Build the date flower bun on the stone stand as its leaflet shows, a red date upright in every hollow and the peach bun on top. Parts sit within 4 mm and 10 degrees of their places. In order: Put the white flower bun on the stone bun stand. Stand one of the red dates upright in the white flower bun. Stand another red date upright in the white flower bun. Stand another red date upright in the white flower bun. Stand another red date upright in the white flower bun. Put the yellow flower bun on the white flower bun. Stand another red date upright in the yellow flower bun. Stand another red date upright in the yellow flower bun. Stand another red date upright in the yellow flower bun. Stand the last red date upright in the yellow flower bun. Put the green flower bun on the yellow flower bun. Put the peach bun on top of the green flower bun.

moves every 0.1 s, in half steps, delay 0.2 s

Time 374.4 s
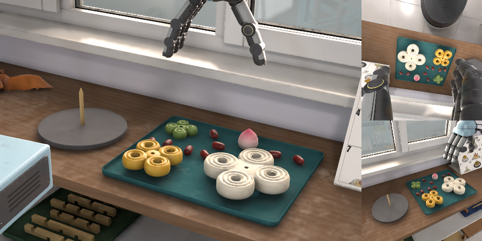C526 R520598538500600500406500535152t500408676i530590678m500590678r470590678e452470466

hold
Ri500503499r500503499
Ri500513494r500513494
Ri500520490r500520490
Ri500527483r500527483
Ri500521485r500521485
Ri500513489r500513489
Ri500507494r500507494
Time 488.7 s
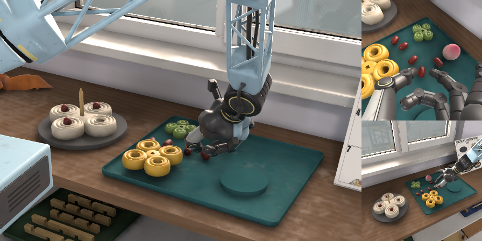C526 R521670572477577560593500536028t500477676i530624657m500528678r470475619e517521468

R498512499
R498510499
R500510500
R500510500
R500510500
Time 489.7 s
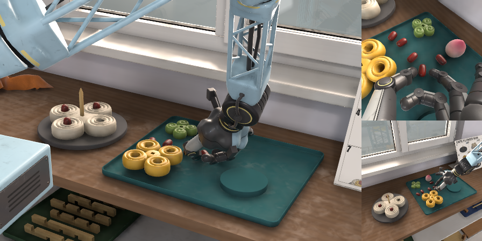C526 R520675572477577560593500536028t500477676i530624657m500528678r470475619e520526468

Rt500504500m500497500
Rt500503501m500498501
Rm500498501
Rt500503501m500498501
hold
Rt500503501m500498501
Rt500503500m500497500
Rt500504500m500497500
Rt500506499m500496500
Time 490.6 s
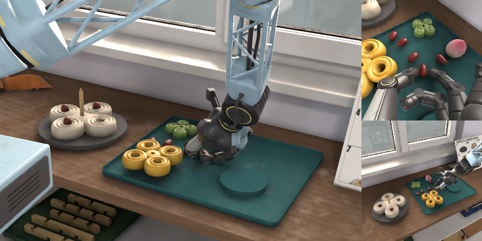C526 R520675572477577560593500536021t500481677i530624657m500525679r470475619e520526468

Rt500507498
Rt500509496m500496499
Rt500509496m500495498
R500500500t500509496
R502494501
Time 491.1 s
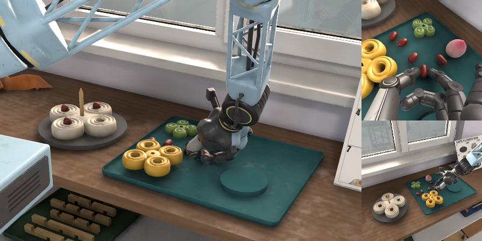C526 R520675572477577560593500536014t500485677i530624657m500523680r470475619e520526468

R504484501t500506498
R503466503t500504499
R502450505498500499500t500503500
R496438511492496497500t500502500
R486434516485492495500
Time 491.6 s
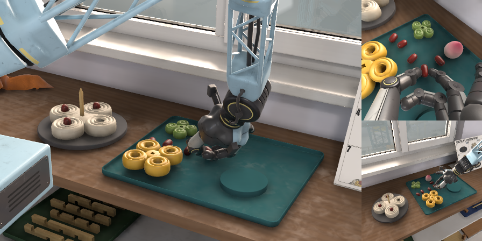C526 R521672572477577560593500536014t500488675i530624657m500525680r470475619e518523468

R476436519480488491500
R473444518478486490500e408432572
R471454518476486490500e418448561
R471462516477488488500e424456556
R468468519477488486500e426464557
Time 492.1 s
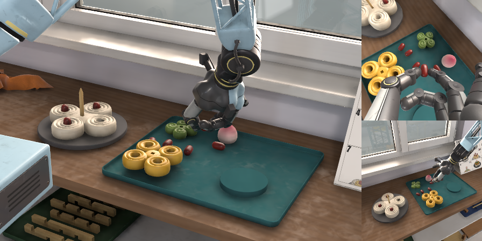C526 R517655576477585548590500543014t500487676i530624657m500525680r470475619e498504483

R466474520475488485500e428472556
R466482520475488487500e433480553
R464486519475488485500e438486553
R461488521478490484500e436488550
R461486521478490484500e431490553
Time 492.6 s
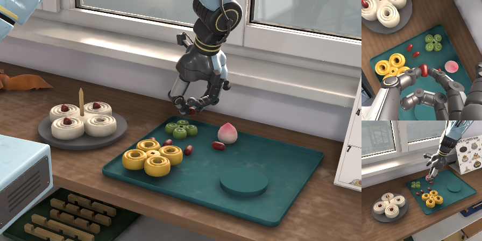C526 R509648580483595527585500553014t500487676i530624657m500525680r470475619e480495497

R459486520476490483500
R459488522476490483500
R458490524479490482500
R458492524479490482500
R456494523479490482500
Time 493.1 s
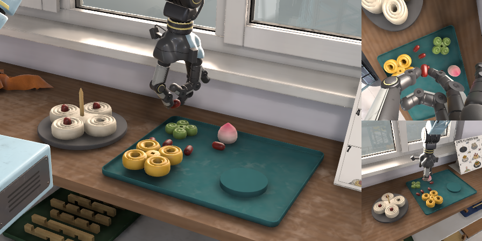C526 R498644585495600506580500560014t500487676i530624657m500525680r470475619e462492510

R456494523479490480500
R456494523479492480500
R454494522479492480500
R454494524480490478500
R452494524480490478500
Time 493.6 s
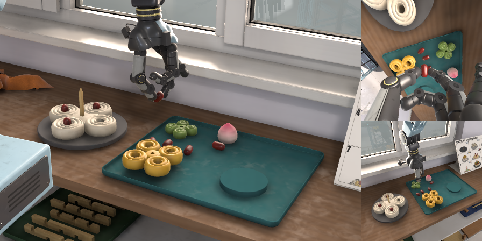C526 R487642591511599488575499567014t500487676i530624657m500525680r470475619e443494523

R447496524480492478500
R445498524480492478500
R445498524480492478500
R444500523482492479500
R444502521482492479500
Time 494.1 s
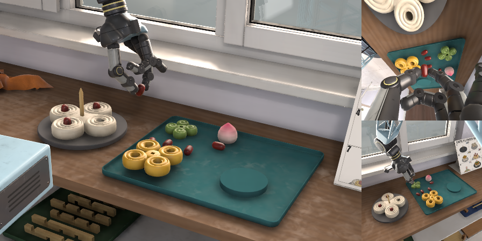C526 R475640597531591473569499572014t500487676i530624657m500525680r470475619e425500534

R442498521482492479500
R440498522482490479500
R437504523484490480500
R440518522486492480500
R447536518487494483500
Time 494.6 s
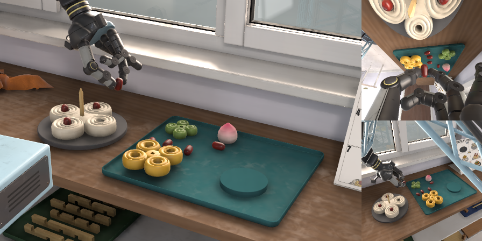C526 R460639602549578462563499578014t500487676i530624657m500525680r470475619e408510543

R464554513490496486500e464564536
R480566508493498489500e477566537
R492566504494498492500e485558531
R496558501e490548524
R499542497
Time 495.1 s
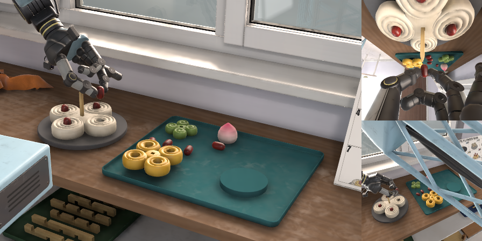C526 R448650607561566457559498581014t500487676i530624657m500525680r470475619e396526552

R501526498
hold
hold
hold
hold
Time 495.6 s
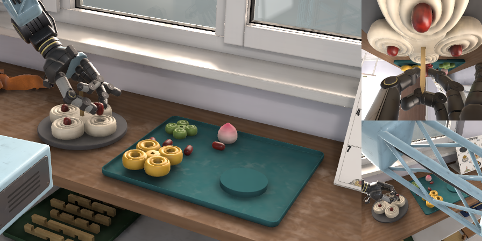C526 R448660607563564456558498581014t500487676i530624657m500525680r470475619e394533556

R500500500
R500502500
hold
R500504500
R500506500
R501508498
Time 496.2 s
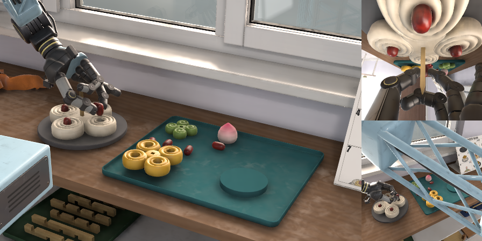C526 R448660607563564456558498581014t500487676i530624657m500525680r470475619e395533556

R501508498
R501508498
R500508500
R498508499
R498508499
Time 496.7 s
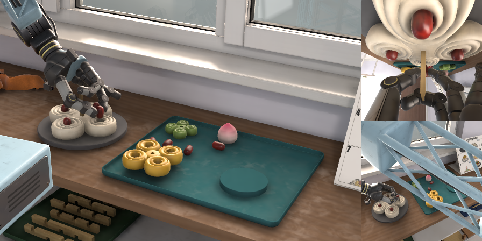C526 R448662607563564456558498581014t500487676i530624657m500525680r470475619e394535556

R500510500
R502508501
R502506501
R500504500
hold
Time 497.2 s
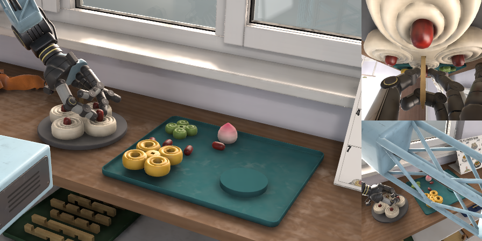C526 R448665607563564456558498581014t500487676i530624657m500525680r470475619e394537557

R500502500
R500500500
hold
Rt500500499
hold
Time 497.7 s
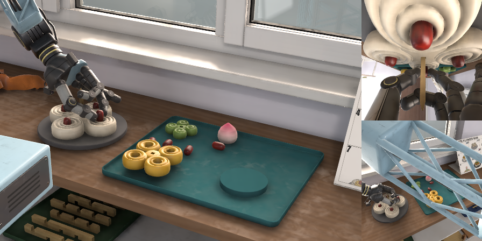C526 R448665607563564456558498581014t500487676i530624657m500524680r470475619e394537557

Rt500501498
Rt500503498
R501500498t500498499m500502499
hold
hold
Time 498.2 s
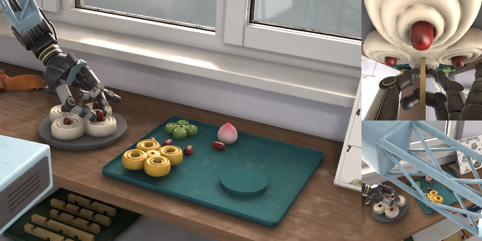C526 R448665607563564456558498581015t500486676i530624657m500523679r470475619e394537557

Rt500497499m500504500
hold
Rt500496500m500503500
Rt500495501m500502500
Rt500494501m500502499
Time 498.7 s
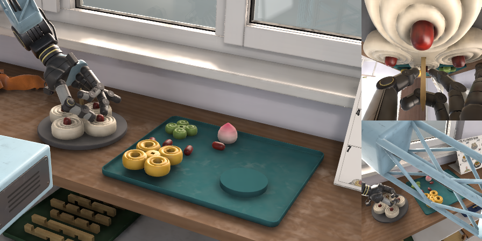C526 R448665607563564456558498581023t500482674i530624657m500528679r470475619e394537557

Rt500495501
Rt500495501m500503500
Rt500495500m500503500
Rt500495500
Rt500495500
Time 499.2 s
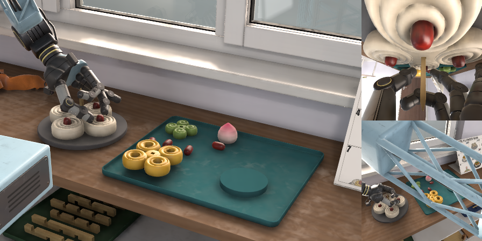C526 R448665607563564456558498581032t500475676i530624657m500531678r470475619e394537557

R500496500t500498500
R500492500
R500484500
R500472500
R502460501
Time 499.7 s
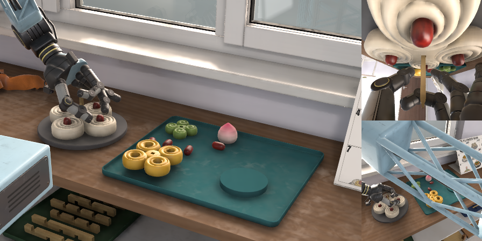C526 R448664607563564456558498581039t500471676i530624657m500533678r470475619e394536557

R503452499
R503450499
R503448497502502505500
R506452496505504510500
R508456494506504513500
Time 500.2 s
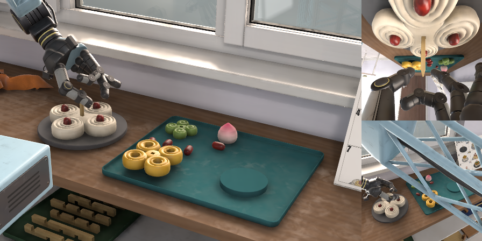C526 R448652607562565457558498581039t500471676i530624657m500533678r470475619e394529554

R506462496508502513500
R504470495508504513500
R504476495507504511500
R503486497504502508500
R501492498
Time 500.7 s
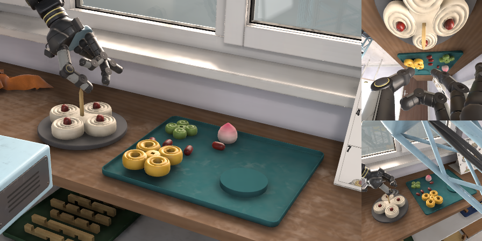C526 R449642605553575460561499579039t500471676i530624657m500533678r470475619e401516547

hold
hold
hold
Rt500495500i500497502m500504500
Rt500493501i500496504m500505501
Rt500493501i500495504m500505501
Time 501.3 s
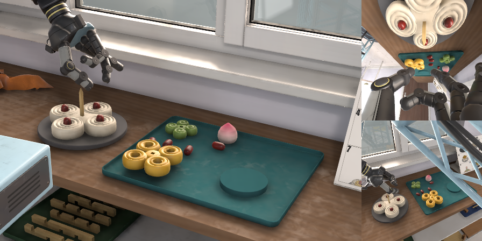C526 R449641605551576460561500579039t500471676i530624657m500533678r470475619e402513545

Rt500493501i500495504m500505501
Rt500493501i500495504m500505501
Rt500493501i500495503m500505501
Rt500493501i500495503m500505501
Rt500493500i500495503m500505500
